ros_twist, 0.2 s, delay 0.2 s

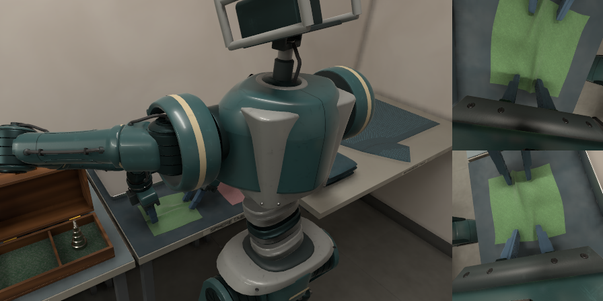R 308 62 17, 0 53 -85, 100 1 0, 34. L 310 190 15, 1 -18 -98, -100 0 -1, 33. Base. Camera -458 453 718, 71 -48 -51, -54 -84 5

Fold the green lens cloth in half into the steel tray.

right_twist: {linear: {x: 0.000, y: 0.000, z: 0.000}, angular: {x: 0.00, y: 0.01, z: -0.02}}
right_gripper: {position: 0.026}
left_twist: {linear: {x: 0.000, y: 0.000, z: 0.000}, angular: {x: 0.00, y: 0.00, z: 0.02}}
left_gripper: {position: 0.026}
cmd_vel: {linear: {x: 0.000, y: 0.000}, angular: {z: 0.00}}
